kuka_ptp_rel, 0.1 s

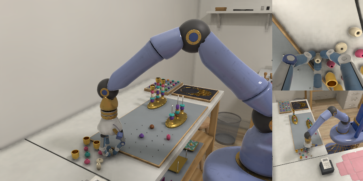R joints -17 41 3 89 -2 49 -10, 552 164 836, 0 0 -100, 87 50 0, 12, tips 0 -14 146, 13 7 146, -12 7 146. Torso joints 480. Base. Camera 92 715 1330, 50 -80 -33, -85 -53 0

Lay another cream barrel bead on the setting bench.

GRIP(0.0)
SET_thumb({thumb_x 0.0, thumb_y -2.0, thumb_z 2.0})
SET_index({index_x 2.0, index_y 2.0, index_z 1.0})
SET_middle({middle_x -2.0, middle_y 2.0, middle_z 1.0})
